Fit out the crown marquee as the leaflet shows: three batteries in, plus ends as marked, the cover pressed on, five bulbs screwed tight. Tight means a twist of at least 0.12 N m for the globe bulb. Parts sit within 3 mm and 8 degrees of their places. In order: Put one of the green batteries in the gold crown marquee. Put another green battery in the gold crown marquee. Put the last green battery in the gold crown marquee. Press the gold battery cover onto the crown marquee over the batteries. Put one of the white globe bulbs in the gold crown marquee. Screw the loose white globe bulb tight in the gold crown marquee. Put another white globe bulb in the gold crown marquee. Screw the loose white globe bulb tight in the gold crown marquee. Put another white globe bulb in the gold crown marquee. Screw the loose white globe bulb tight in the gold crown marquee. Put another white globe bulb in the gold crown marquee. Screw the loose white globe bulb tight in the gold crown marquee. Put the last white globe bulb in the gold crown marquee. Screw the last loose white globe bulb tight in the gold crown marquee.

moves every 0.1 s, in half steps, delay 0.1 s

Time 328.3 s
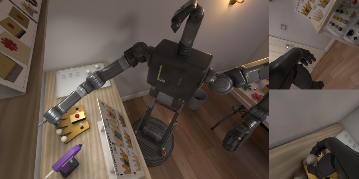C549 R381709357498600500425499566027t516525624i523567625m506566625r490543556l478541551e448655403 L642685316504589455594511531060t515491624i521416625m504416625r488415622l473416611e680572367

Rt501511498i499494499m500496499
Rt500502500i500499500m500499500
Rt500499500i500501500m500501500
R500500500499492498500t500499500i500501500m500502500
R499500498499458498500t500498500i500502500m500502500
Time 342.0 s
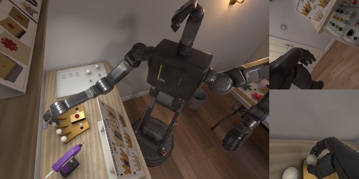C549 R381709356499600499411500546027t516525624i524567625m506567625r490541557l478541552e459667398 L642685316504589455594511531060t515491624i521416625m504416625r488415622l473416611e680572367

R504498499502534499500
R502498499502508499500t503517495r500501499
hold
hold
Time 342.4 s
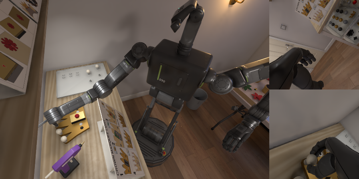C549 R381709356499600500425499566027t516525624i524567626m506567625r490542556l478542551e459664393 L642685316504589455594511531060t515491624i521416625m504416625r488415622l473416611e680572367

hold
Rt501515497m500493498
R501500497t500507499i499496499m500497499
Rt500499500i500501500m500500499
R501500497500492500500m500501500
R499502498500460500500t500498500i500501500m500501500
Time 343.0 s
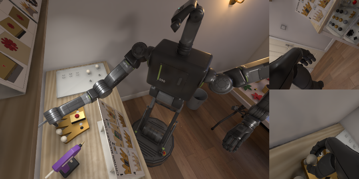C549 R381709356499600500423499564030t517524624i524570626m506569625r490542556l478542551e459665394 L642685316504589455594511531060t515491624i521416625m504416625r488415622l473416611e680572367

R497502499499422498500t500498500i500501500m500502500
R498502501499402498500t500496500i500503500m500503500
R500500500500398500500t500497500i500503500m500503500
R500498500498398501500r500500501
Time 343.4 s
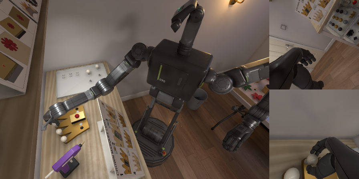C549 R381709356500600500401500516036t517521624i524572626m506572625r490542556l478542551e460673411 L642685316504589455594511531060t515491624i521416625m504416625r488415622l473416611e681572367

R500498500498398501500t499499500r500498503l500499501e478494587
R497498499500398500500t499500500r500498506l500498505
R497500499499398498500r500499504l500499504
R497500499497400499500t499500500r500500503l501499506
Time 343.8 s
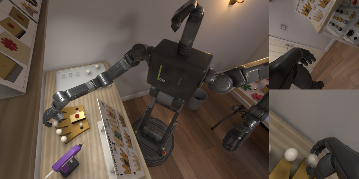C549 R382709355500600501422500438038t516520624i524573626m506573625r490540561l478540555e455669425 L642685316504589455594511531060t515491624i521416625m504416625r488415622l473416611e681572367

R497498499497402499500r500500502
R497498499497404499500r500500502l501499504
R496498499499408498500r500500502l500500502
R497498499497434499500r500500502
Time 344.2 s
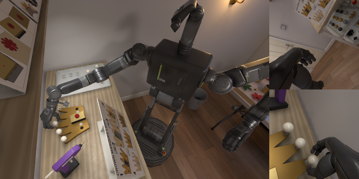C549 R382709355500600500471500404038t515520624i524573626m506573625r490540563l479539559e448660421 L642684316504589455594511531060t515491624i521416625m504416625r488415622l473416611e681572367

R501496497498470501500r500500502
R502500499
Rr500500501
hold
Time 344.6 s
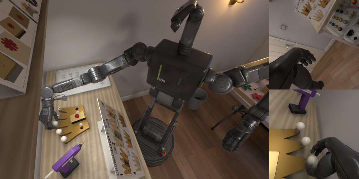C549 R382709355500600499493499400038t515520624i524573626m506573625r490540566l478539560e446657418 L642685316504589455594511531060t515491624i521416625m504416625r488415622l473416611e680572367

Rt500504500i500494500m500496500
R497500499t500505500i500493500m500495500
R496500499t500505500i499493499m500495500
Rt500499500i499493499m500495500
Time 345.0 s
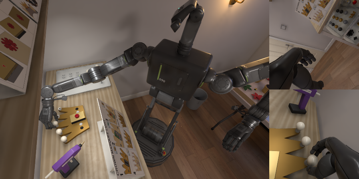C549 R381709355500600499492499400030t515523625i524568626m506569625r490540566l478539560e446657418 L642684316504589455594511531060t515491624i521416625m504416625r488415622l473416611e680572367

R497500499500502500500t500501500i499497500m500499500
Rt500509498i499495499m500497499r500500499l501500499
R498500501500512500500t501517496i499493498m500495498r500500497l501500497
R498500501502546499500t501519495i499491497m500493497
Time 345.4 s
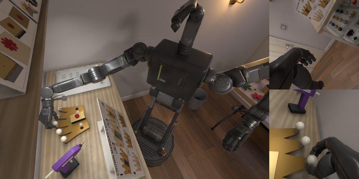C549 R381709355500600499489499401028t516524624i524566626m506568625r490540565l479539558e447658418 L642685316504589455594511531060t515491624i521416625m504416625r488415622l473416611e681572367

R500500500502578499500r500500497l501500497e535558545
R500498500500594500500i498489497m500492497r500500497l501500498e547568525
R500498500498600501500l500500498
R497498499500604500500r500500497l500500498
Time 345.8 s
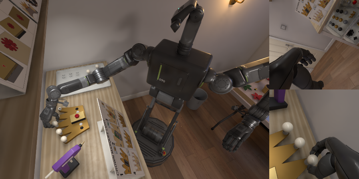C549 R381709356500600499440500420027t515525624i524566626m506568625r490540561l479539556e455670424 L642684316505589455594511531060t515491624i521416625m504416625r488415622l473416611e680572367

R499498498500604500500e534532458
R499500498500604500500r500501497l500501498
R499500498502602499500
R501500497502604499500
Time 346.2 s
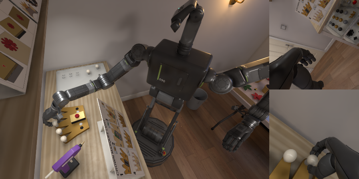C549 R381709356500600498402499482027t515525624i524566626m506568625r490541558l479540553e461675413 L642684316504589455594511531060t515491624i521416625m504416625r488415622l473416611e680572367

R502500499502604499500r499501498l500501498
R502500499502602499500
R504500499504592499500
R503498497504558499500t503517496r500502499l500501500
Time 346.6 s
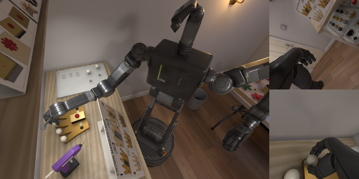C549 R381709357499600499419499558027t515525624i524566626m506568625r490542556l478541551e462668394 L642685316504589455594511531060t515491624i521416625m504416625r488415622l473416611e680572367

hold
R504498499
hold
hold
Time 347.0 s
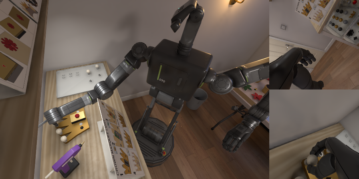C549 R381709357499600500425499566027t516525624i524566626m506568625r490543556l478542551e461665391 L642685316504589455594511531060t515491624i521416625m504416625r488415622l473416611e680572367

Rt501516496i499490497
R499500498t501508499i499495499m500496499
Rt500499500i499500500m500500501
Ri500501500m500501500
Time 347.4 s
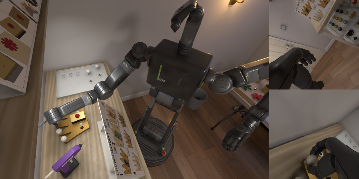C549 R381709357499600500425499566029t516524624i524567626m506568626r490543556l478542551e461665391 L642685316504589455594511531060t515491624i521416625m504416625r488415622l473416611e680572367

R499502498500492500500t500499500i500502500m500502500
R499502498500460500500t500498500i500502500m500502499
R497502499500424500500t500497500i500503500m500503500
R498500501500406500500i500503500m500503500e502546593
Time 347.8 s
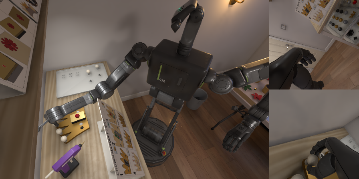C549 R381710356499600500410499543034t516522624i524570626m506571625r490543556l478542551e462671398 L642685315504589455594511531060t515491624i521416625m504416625r488415622l473416611e681572367

R499500503500400500500i500504500m500502500r500499501l500499501
R500500500499400498500r500499502l500500503
R499500498499400498500i500501499r500498506l500499504
R499500498498400501500r500499504l501498506
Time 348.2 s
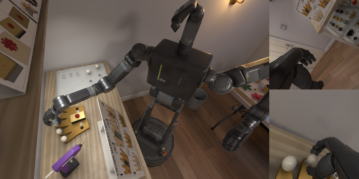C549 R381710356500600501404500473038t515521624i524574626m506573625r490542558l478541554e460674416 L642685316504589455594511531060t515491624i521416625m504416625r488415622l473416611e681572367

R499500498498400501500r500499506
R499498498497400499500r500499505l500500502
R497494499499400498500r500499503l500500502
R498496501499402498500r500500502
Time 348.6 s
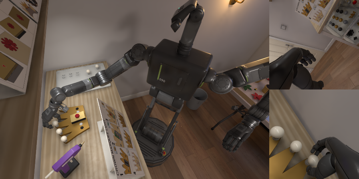C549 R382709356499600501453500412038t515520624i524573625m506573625r490540565l478540559e454668424 L642684316504589455594511531060t515491624i521416625m504416625r488415622l473416611e681572367

R497498499497406499500
R499498498496440499500l501499501
R499496498497476499500
hold
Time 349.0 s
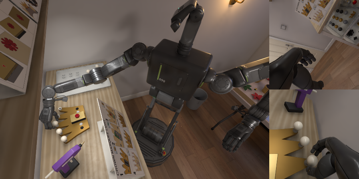C549 R382709356500600499487499401038t515520624i524573625m506573625r490540566l479539560e448660418 L642685316504589455594511531060t515491624i521416625m504416625r488415622l473416611e681572367

hold
hold
Rt500505500i500496500m500495500
hold
R498500501500502500500t499505500i500496500m500495500
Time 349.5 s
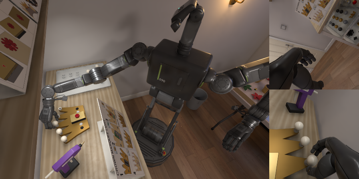C549 R381709356500600499487499401034t516522624i524571625m506571625r490540566l479539560e448659418 L642684316504589455594511531060t515491624i521416625m504416625r488415622l473416611e681572367

Rt499499500i500496500m500495500
Ri500496500m500499500
R499498498502508499500i499496500
R497500499502540499500t500508499i499498500m500496499l500500499
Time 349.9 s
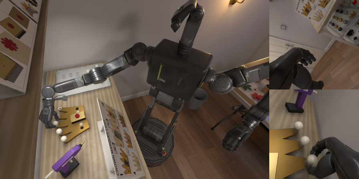C549 R381709356500600499485499401031t515522625i524567625m507568626r490540566l479539560e448660418 L642685316504589455594511531060t515491624i521416625m504416625r488415622l473416611e681572367

R498500501500576500500t501514497i499496498m500493497r500500497l500500497
R500500500500594500500t501514497l501500497e537554538
R502500499500598500500t501514497i499493498m499493497r500500497
R501500496500600500500t501514496i499492498m499491497r500500497l501501497
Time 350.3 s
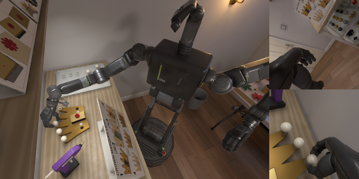C549 R381709356500600500438500422028t515525624i524568625m507568625r490540563l479539557e455669425 L642685316504589455594511531060t515491624i521416625m504416625r488415622l473416611e680572367

R501500496501602502500t502516496i499491498m499490497
R501500496501602502500r500500497l500500498
R499500498500602500500r500500497l500500498
R499500498502602499500l500500498
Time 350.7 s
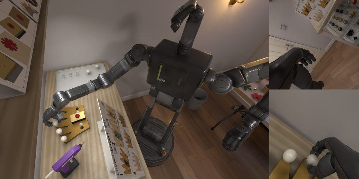C549 R381709356499600499400499491027t514525624i524567625m506567625r490540560l479539554e460674415 L642684316504589455594511531060t515491624i521416625m504416625r488415622l473416611e680572367

R501500497502596499500
R501500497502560499500i498492498m500492497r500501498l500501498
hold
R501500497502504499500
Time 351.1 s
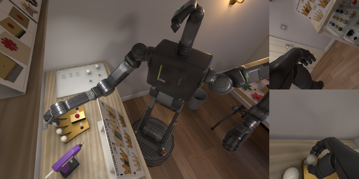C549 R381709357499600500407499536027t514525624i524567625m506567625r490541557l479540552e461672403 L642685315504589455594511531060t515491624i521416625m504416625r488415622l473416611e680572367

Rt502511498i499494499m500494498r499501499l500501499
hold
Rt501506499i500497499m500497499r500501500
R499502498t499500500i500499500m500499500r501499501l500499501
